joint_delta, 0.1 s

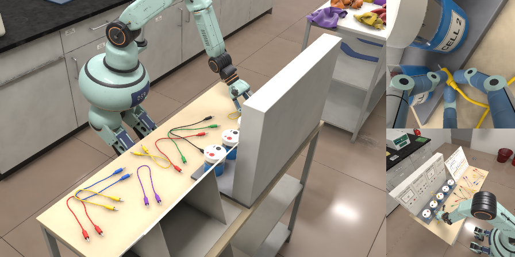R joints -7 32 115 -151 28 -16, 588 24 24, 73 -13 -67, -66 11 -74, 10, tips 0 -13 144, 12 6 145, -12 6 144. Torso joints 205. Base. Camera 1004 -1303 984, -37 70 -61, 88 48 2

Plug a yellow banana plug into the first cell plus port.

R498494503507497493490t500504498i493497497m507496496 B500500500
